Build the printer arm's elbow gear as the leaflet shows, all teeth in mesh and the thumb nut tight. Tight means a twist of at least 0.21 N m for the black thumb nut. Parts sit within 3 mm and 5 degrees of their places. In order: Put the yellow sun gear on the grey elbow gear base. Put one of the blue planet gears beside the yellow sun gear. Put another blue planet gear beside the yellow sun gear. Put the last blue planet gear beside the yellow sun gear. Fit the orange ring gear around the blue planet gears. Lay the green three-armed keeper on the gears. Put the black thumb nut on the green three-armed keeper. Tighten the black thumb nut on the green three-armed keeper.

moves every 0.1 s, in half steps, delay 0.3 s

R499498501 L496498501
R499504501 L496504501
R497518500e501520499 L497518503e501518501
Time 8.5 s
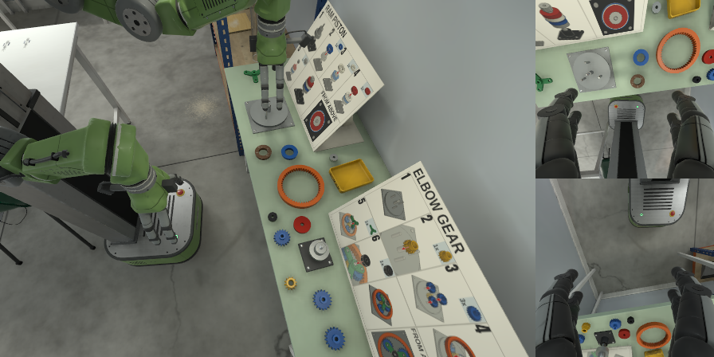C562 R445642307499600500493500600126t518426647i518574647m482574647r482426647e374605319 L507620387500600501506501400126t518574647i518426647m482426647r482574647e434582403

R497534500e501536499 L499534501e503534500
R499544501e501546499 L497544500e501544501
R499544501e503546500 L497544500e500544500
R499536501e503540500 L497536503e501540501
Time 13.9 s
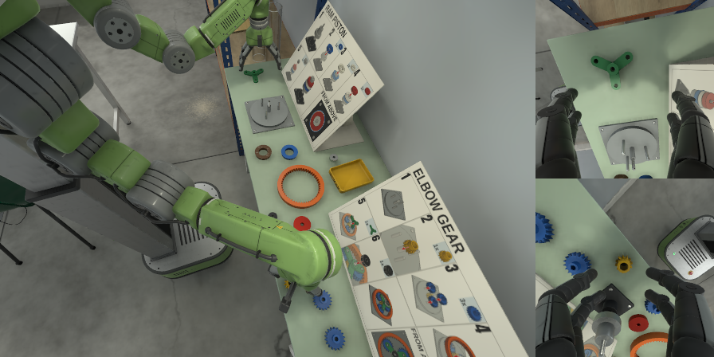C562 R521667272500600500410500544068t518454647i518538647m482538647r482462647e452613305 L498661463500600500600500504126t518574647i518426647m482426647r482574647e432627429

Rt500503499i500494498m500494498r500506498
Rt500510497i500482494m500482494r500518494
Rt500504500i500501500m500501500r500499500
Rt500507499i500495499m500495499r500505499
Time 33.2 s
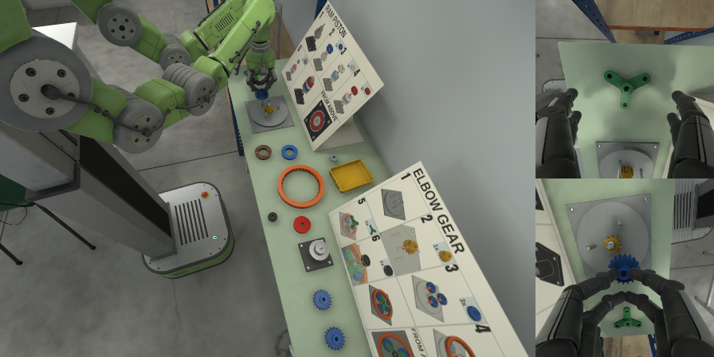C562 R498661431501600499401500484011t518486646i518513645m482506643r482495643e458605366 L491669470500600500597500523126t518574647i518426647m482426647r482574647e428629430

hold
hold
R494504494500482500500
R493512490500466500500
R494516491501476501500
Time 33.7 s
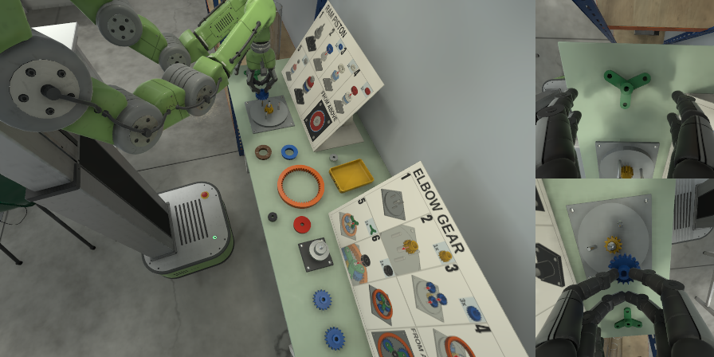C562 R498661430501600499401500484011t518486646i518513645m482506643r482495643e458606366 L491669470500600500597500523126t518574647i518426647m482426647r482574647e428629430

R497514494
R496520496
R497524497
R497526497t500517492i500478490
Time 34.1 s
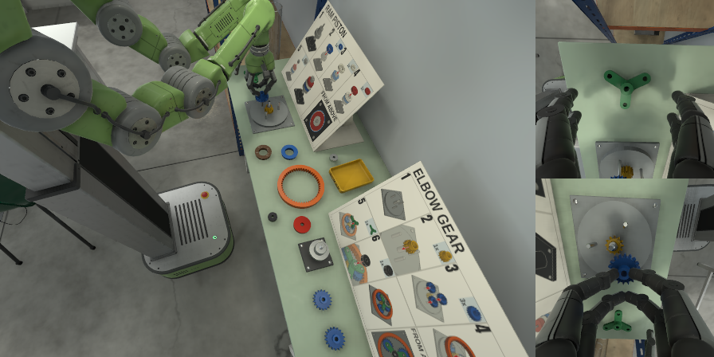C562 R498663429500600500405500469011t518486646i518513645m482506643r482495643e458607364 L491669470500600500597500523126t518574647i518426647m482426647r482574647e428629430

R497524497
R499526496
R499524496501500499500
R499514496
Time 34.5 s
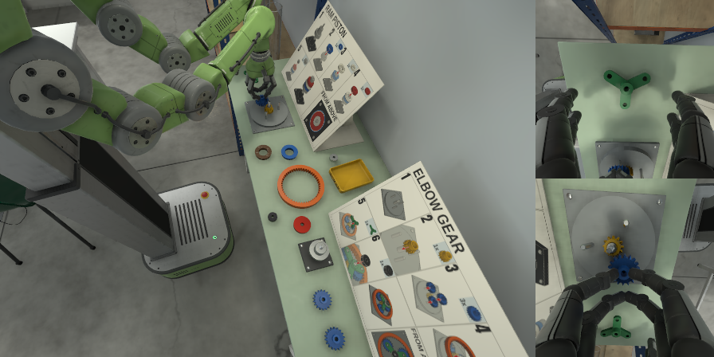C562 R498668429500600500405500469011t518486646i518513645m482506643r482495643e457608364 L491669470500600500597500523126t518574647i518426647m482426647r482574647e428629430

R499504496
hold
hold
Rt500509497i500488496m500492497r500508497
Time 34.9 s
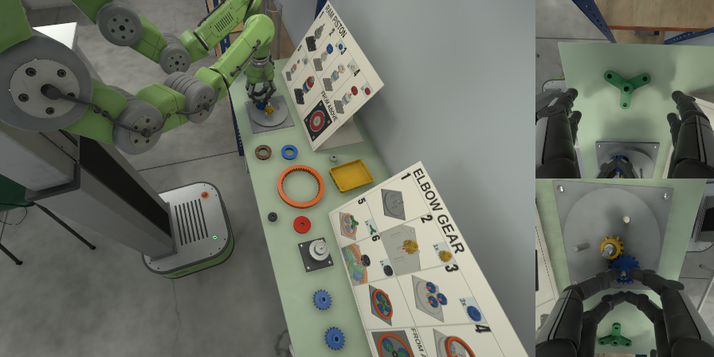C562 R498673429500600500405500469011t518486646i518513646m482506643r482495643e457610364 L491669470500600500597500523126t518574647i518426647m482426647r482574647e428629430

R499500496t500499500i500499500m500499500r500501500
Ri500501500m500501500r500499500
R499500496t500499500i500502500m500501500r500499500
Rt500499500i500502500m500502500r500498500
R500498497t500498500i500503500m500502500r500498500
R499494496t500493500i500507500m500510501r500490501
R500486494500500500500t500492501i500508501m500511502r500488502
R506464486500496500500t500496501i500505501m500510502r500489502
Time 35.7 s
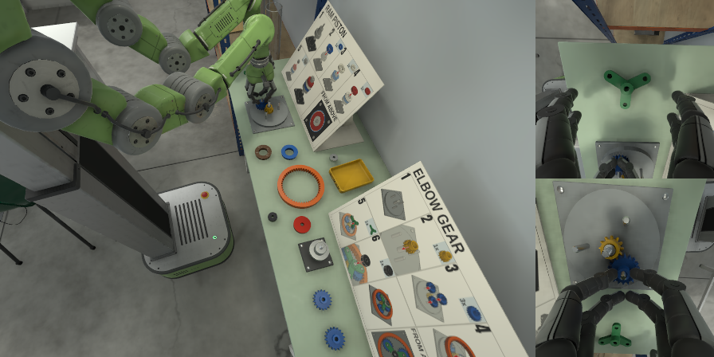C562 R498672429500600500405500469016t518483646i518515646m482508644r482492644e457610364 L491669470500600500597500523126t518574647i518426647m482426647r482574647e428629430

R513444476500494500500t500500501m500506501
R522430456500494500500t500502500m500504501r500496501
R529424435
R534430417
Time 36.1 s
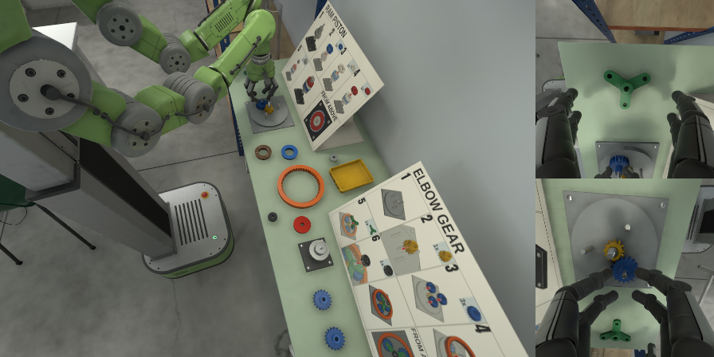C562 R499667427501600500406500467029t518477647i518522647m482519646r482481646e457609363 L491669470500600500597500523126t518574647i518426647m482426647r482574647e428629430

R535442404
R534454394497504500500e501480446 Le501502501
R530462390497506500500
R527470387497508503500
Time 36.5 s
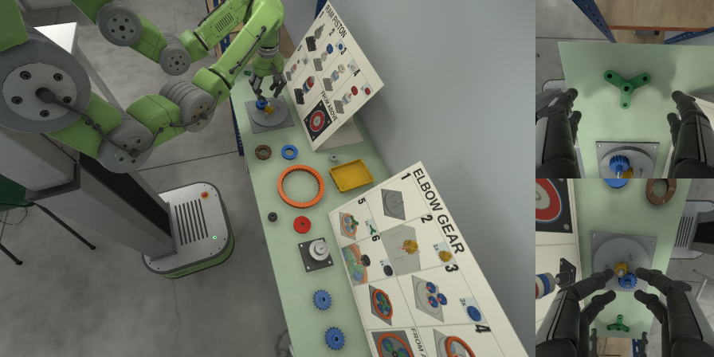C562 R505652413501600501406501465028t518478647i518522647m482521646r482478647e458607355 L491669470500600500597500523126t518574647i518426647m482426647r482574647e428629430

R527474384497508503500
R529480380497508500500e488476445 Le501500501
R530484382497508500500
R527488382497508500500
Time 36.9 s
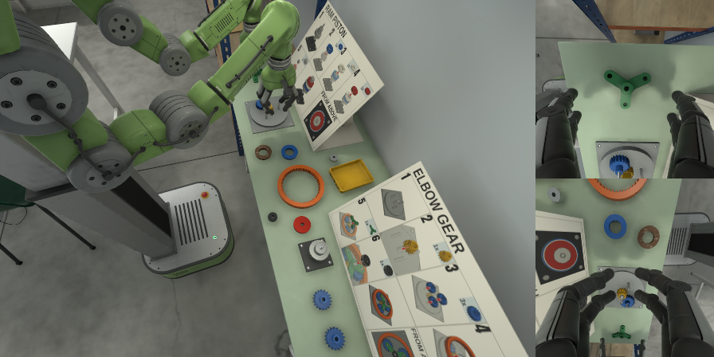C562 R511645392501600501405501469028t518478647i518522647m482522646r482478647e457604342 L491669470500600500597500523126t518574647i518426647m482426647r482574647e428629430

R526490383497508500500
R524492382499508501500
R524496382499508501500e500500466
R527498382497510500500e510508470
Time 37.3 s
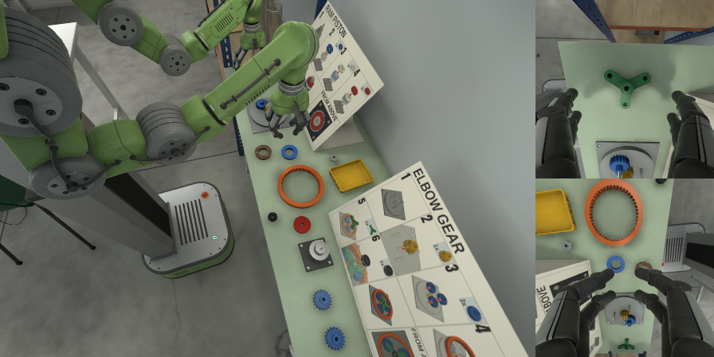C562 R518641364501600501403501475028t518478647i518522647m482522646r482478647e453601331 L491669470500600500597500523126t518574647i518426647m482426647r482574647e429629430

R531498383497510500500e517504472
R533500384497508500500
R531502386497508500500
R529502383499508499500
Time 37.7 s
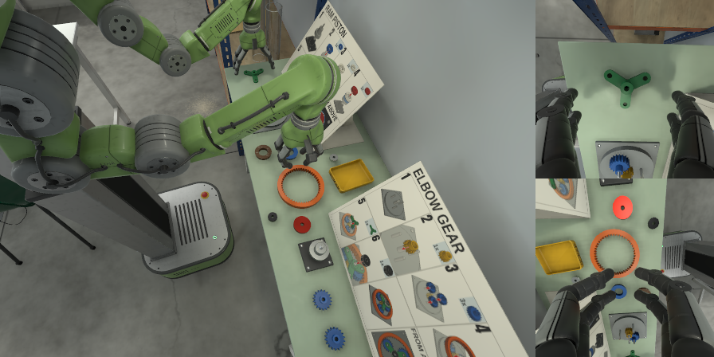C562 R523640341500600501402500481028t518478647i518522647m482522646r482478647e453601323 L491668470500600500597500523126t518574647i518426647m482426647r482574647e429630430

R526502383499508499500
R526510386497506500500
R527518384497506500500
R524526387
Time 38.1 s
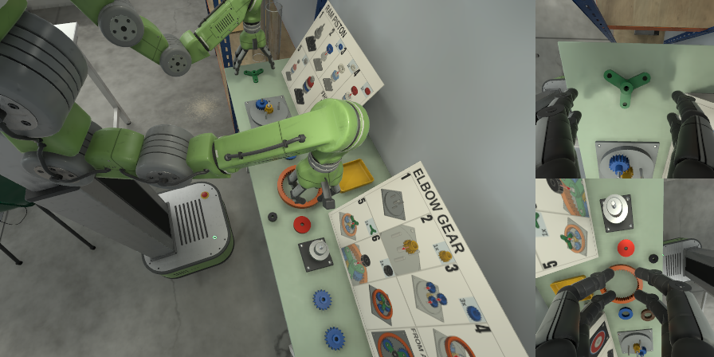C562 R531641313500600501401500488028t518478647i518522647m482522646r482478647e457600316 L491668470500600500597500523126t518574647i518426647m482426647r482574647e429630430

R519534390499502499500
R511546394499500499500
R508554403497496497500
R505562417497494497500
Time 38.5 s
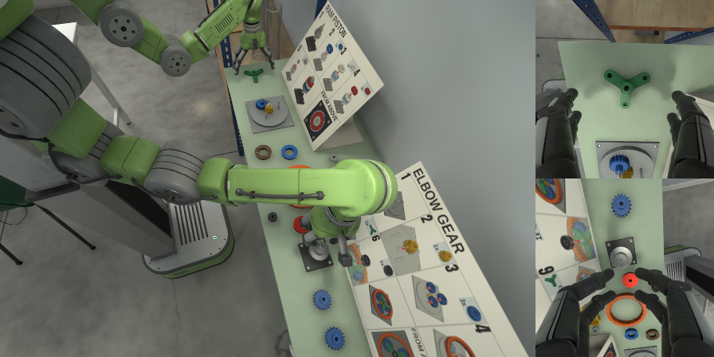C562 R536644292499600500400499491028t518478647i518522647m482522646r482478647e464600308 L491668470500600500597500523126t518574647i518426647m482426647r482574647e429630430

R501564432499492499500
R499558450499490499500
R498546466499492496500
R497524483
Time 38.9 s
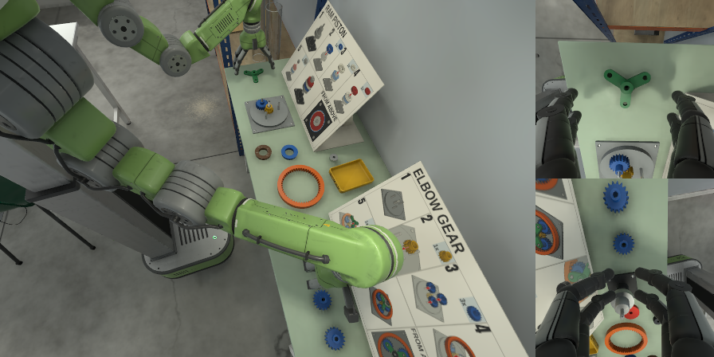C562 R539658269499600500401499488028t518478647i518522647m482522646r482478647e469604299 L491668470500600500597500523126t518574647i518426647m482426647r482574647e429630430

hold
R497498500
hold
hold
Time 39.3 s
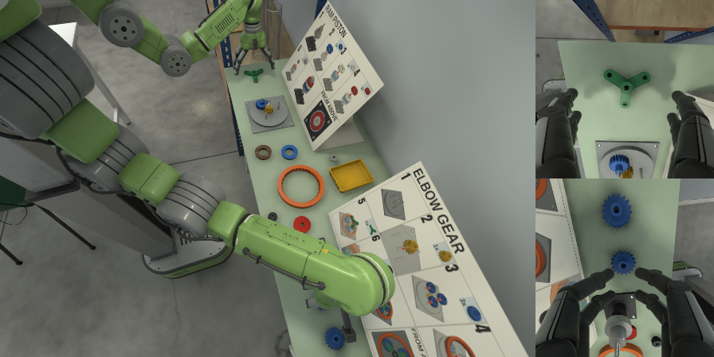C562 R539666262500600500401500484028t518478647i518522647m482522646r482478647e470607296 L491668470500600500597500523126t518574647i518426647m482426647r482574647e429630430

hold
R497500503
hold
hold
hold
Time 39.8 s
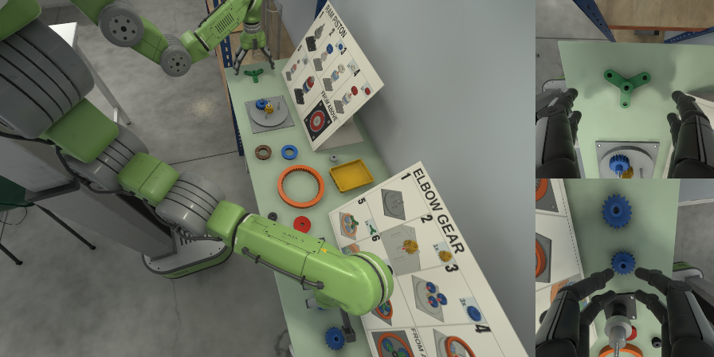C562 R539666262501600500401501484028t518478647i518522647m482522646r482478647e469608296 L491668470500600500597500523126t518574647i518426647m482426647r482574647e429630430

R499520501
R501540501499500501500
R501544501
R500534503
R500518503
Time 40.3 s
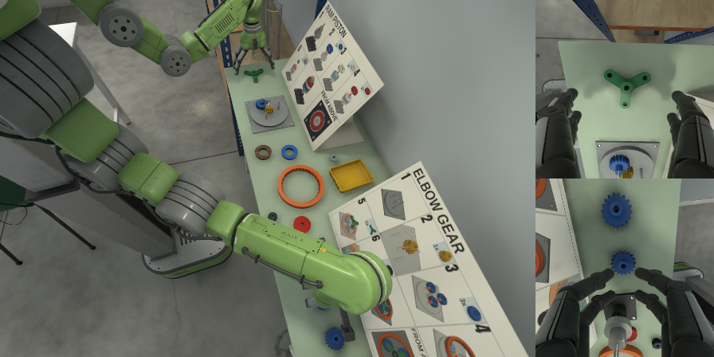C562 R539667263501600500401501484028t518478647i518522647m482522646r482478647e469608296 L491668470500600500597500523126t518574647i518426647m482426647r482574647e429630430

hold
R496498501
hold
Rt500503500i500497500m500497500r500503500
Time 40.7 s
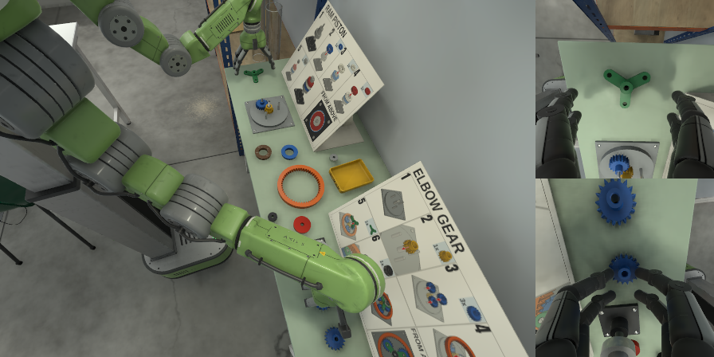C562 R539676263500600499401499484028t518478647i518522647m482522646r482478647e470611296 L492668470500600500597500523126t518574647i518426647m482426647r482574647e429630430

R499500501t500509500i500491500m500492500r500508500
R499504501t500502499i500497499m500498499r500503499
Rt500506498i500490497m500491497r500510497
R496504501t500507497i500489496m500490496r500511496
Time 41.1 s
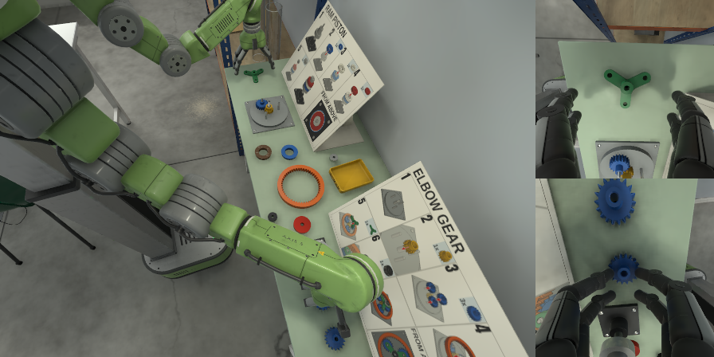C562 R539676263500600499401500484027t518479647i518522647m482521647r482479647e470611296 L491668470500600500597500523126t518574647i518426647m482426647r482574647e429630430

R496502501501500499500t500508498i500489497m500489497r500511497
R496502501t500508498i500489497m500492498r500508498
R496502501500500500500t500508497i500488496m500494498r500505498
Rt500510497i500486495m500494498r500506498
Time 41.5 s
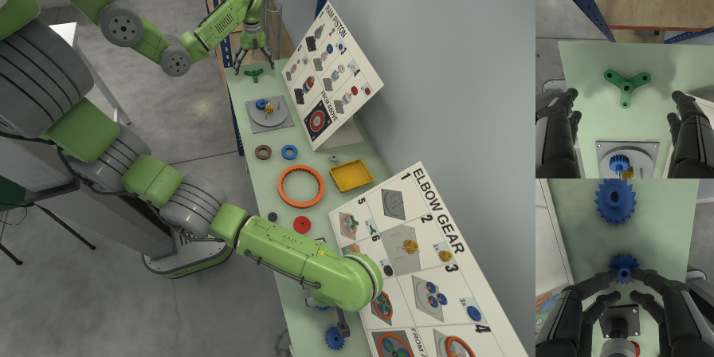C562 R539677263500600499401500484015t518484646i518515645m482514645r482486645e470611296 L491668470500600500597500523126t518574647i518426647m482426647r482574647e429630430

R497500503t500511496i500485494m500493497r500507497
R491496503t500512495i500484493m500492496r500508496
R465482507500504500500t500513495i500482493m500490496r500510496
R436468512500508500500t500514494i500480491m500489495r500511495
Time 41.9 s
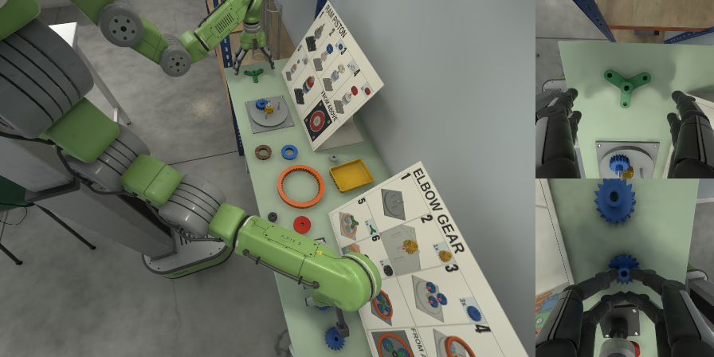C562 R539677263501600499401501484012t518485646i518514646m482507643r482494643e469612297 L491668470500600500597500523126t518574647i518426647m482426647r482574647e429630430

R419458520500510500500
R416456529501510501500t500515494i500478490m500487494r500513494
R426462547501510501500t500516493i500477489m500486493r500514493
R441468566500512503500
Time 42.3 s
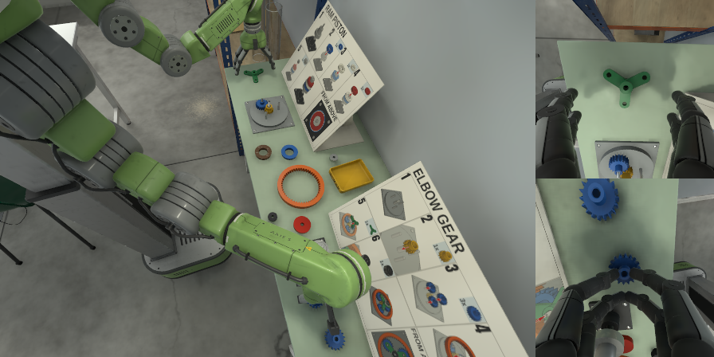C562 R532673265501600499401501487011t518486646i518514646m482506643r482494643e462613299 L492668470499600501597500523126t518574647i518426647m482426647r482574647e429630430

R462476576500512503500
R482482582501512501500
R496490588503512503500
R503494592503510503500
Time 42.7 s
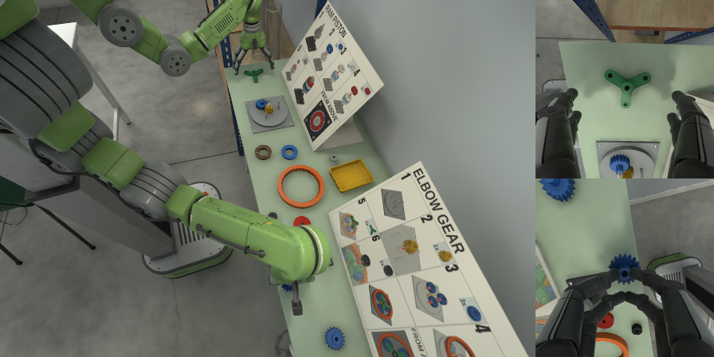C562 R516665275502600499400502495011t518487646i518513646m482506643r482495643e447614307 L491668470500600500597500523126t518574647i518426647m482426647r482574647e429630430

R506496595501510501500
R504500593500512500500
R506500592501512499500
R507500593503512500500
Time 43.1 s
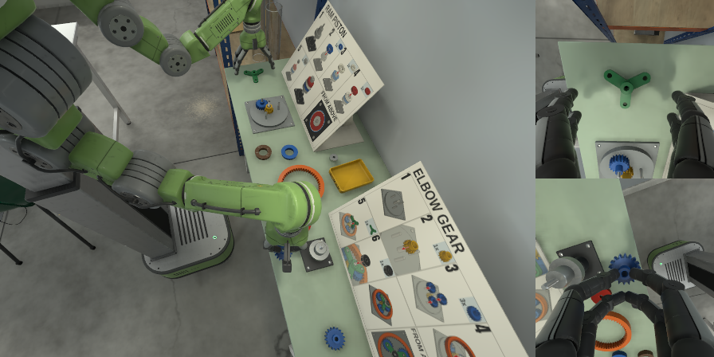C562 R515662294501600499400501503011t518487646i518513646m482506643r482495643e442615312 L491668470500600500597500523126t518574647i518426647m482426647r482574647e429630430

R509502595503512500500
R510504599503512500500
R507506610503514500500
R503504620501514499500
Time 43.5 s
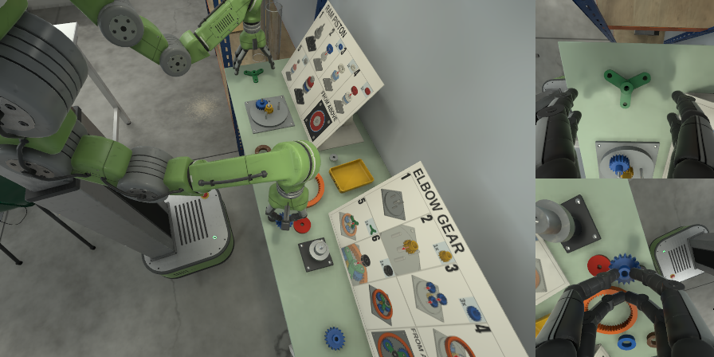C562 R516662315500600498401501512011t518487646i518513646m482506643r482495643e442617316 L491668470500600500597500523126t518574647i518426647m482426647r482574647e429630430

R501500622501514499500
R503498617503514500500
R501496616503514500500e535492542
R500494617501514499500
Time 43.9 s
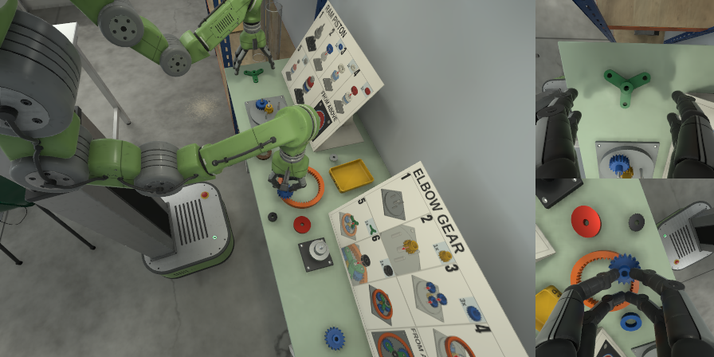C562 R518664339500600498402501522011t518487646i518513646m482506643r482495643e446619321 L491668470500600500597500523126t518574647i518426647m482426647r482574647e429630430

R501490619501516499500
R503488620503516500500
R503488620503514500500
R501492619504514499500
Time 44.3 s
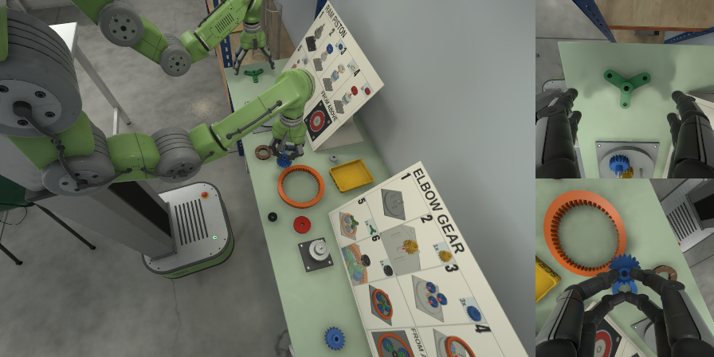C562 R519664365500600498405501533011t518487646i518513646m482506643r482495643e453617330 L491668470500600500597500523126t518574647i518426647m482426647r482574647e429629430

R498492613503516497500
R497492609501516499500
R494496609503516500500
R491502603504516499500
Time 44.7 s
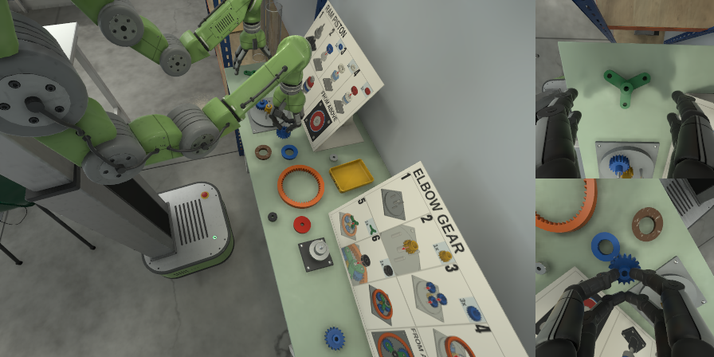C562 R519662389500600498409500542011t518487646i518513646m482506643r482495643e462614344 L491669470500600500597500523126t518574647i518426647m482426647r482574647e429629430

R487504585504514499500
R485504562504510499500
R490502532
R496498507501502499500
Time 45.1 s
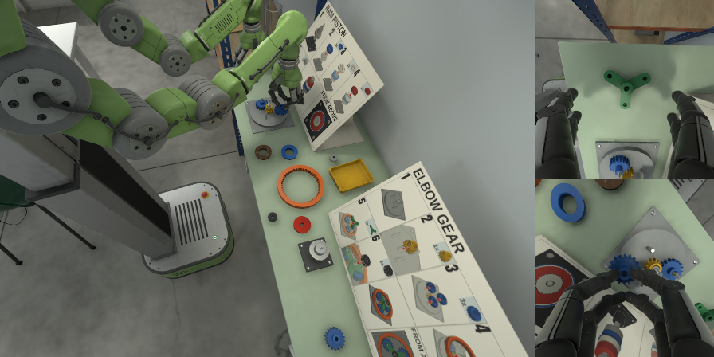C562 R518662416500600498416501554011t518487646i518513646m482506643r482495643e468607360 L491669470500600500597500523126t518574647i518426647m482426647r482574647e428630430

hold
hold
hold
hold
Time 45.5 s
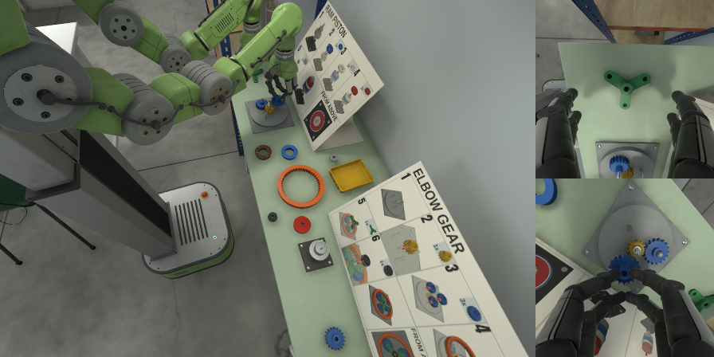C562 R516663425500600498419501558011t518487646i518513646m482506643r482495643e468604366 L491669470500600500597500523126t518574647i518426647m482426647r482574647e428630430

R501498496
R500498494
hold
hold
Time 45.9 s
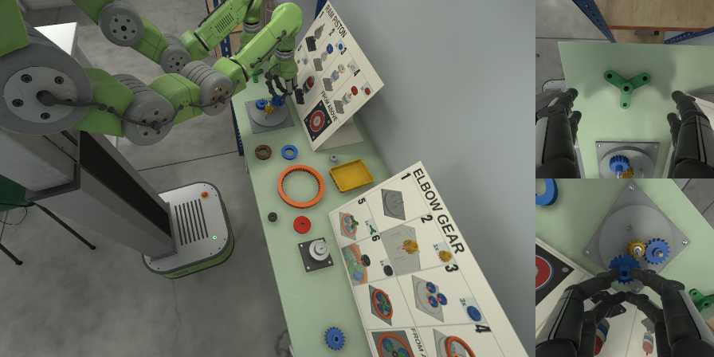C562 R516663425500600499419501558011t518487646i518513646m482506643r482495643e468604365 L491669470500600500597500523126t518574647i518426647m482426647r482574647e429629430

hold
R503502497501514499500
R504506499503524500500
R504514499501518501500
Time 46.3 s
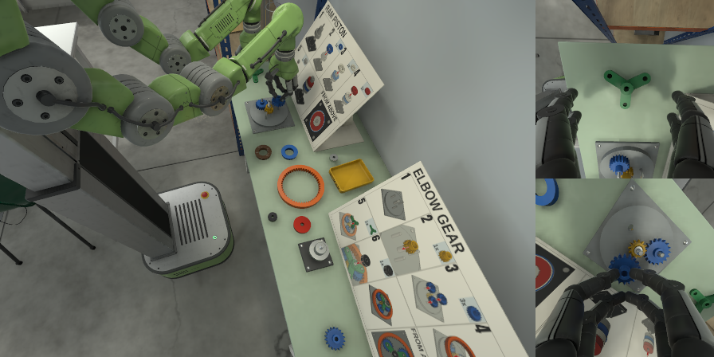C562 R516663425500600499419501558011t518487646i518513646m482506643r482495643e468604365 L491669470500600500597500523126t518574647i518426647m482426647r482574647e429629430

R500520497
R499522499
R497522497
R499522499
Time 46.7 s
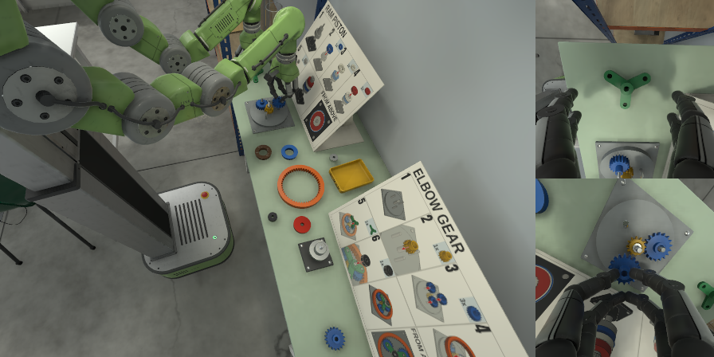C562 R517666425499600499426500568011t518487646i518513646m482506643r482495643e469605365 L491669470500600500597500523126t518574647i518426647m482426647r482574647e429629430

R499524499
R499514499
hold
hold
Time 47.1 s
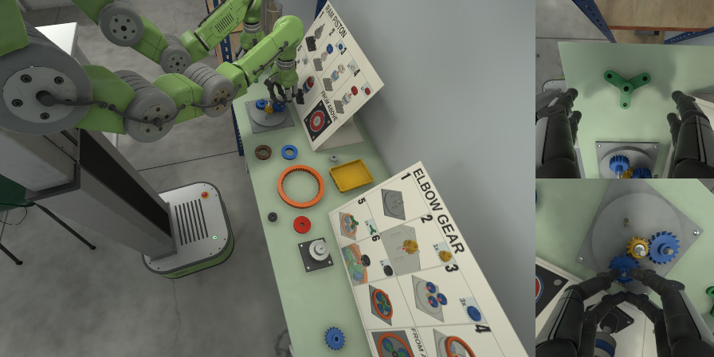C562 R517670425499600499426500568011t518487646i518513646m482506643r482495643e469606365 L491669470500600500597500523126t518574647i518426647m482426647r482574647e429630430

R499496499t500513495i500482493m500489495r500511495
Rt500504498i500494498m500496498r500504498
Rt500499500i500501500m500501500r500499500
R500496497t500499500i500501500m500501500r500499500
R500494497t500499500i500502500m500502500r500498500
